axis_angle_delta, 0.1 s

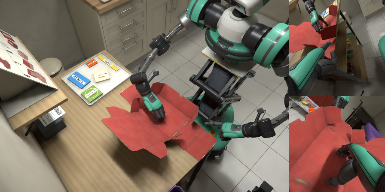R 534 -42 836, -1 2 -100, -2 100 2, 84, tips 15 -3 124, 21 95 126, 4 96 125, -12 96 122, -27 94 107. L 383 279 834, 7 -6 -100, -41 91 -8, 0, tips 30 -83 87, 27 -146 94, 5 -40 64, -10 -38 59, -17 -28 70. Base. Camera 959 391 1785, -38 -47 -80, -75 66 -3

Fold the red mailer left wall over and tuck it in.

right position: -0.1 -0.1 -0.7; rotation: -0.15 0.99 0.09 0.5; gripper: 8.1; thumb: 0.0 0.2 0.0; index: 0.0 0.0 0.0; middle: 0.0 -0.1 0.0; ring: 0.0 0.0 0.0; little: -0.1 0.3 -0.1
left position: -1.8 1.7 -1.5; rotation: -0.50 -0.18 0.85 8.9; thumb: 0.0 0.0 0.0; index: 0.0 0.2 0.2; middle: 0.0 0.0 0.0; ring: 0.0 0.0 0.1; little: 0.0 -0.1 -0.2
base: 0.0 0.0 0.0
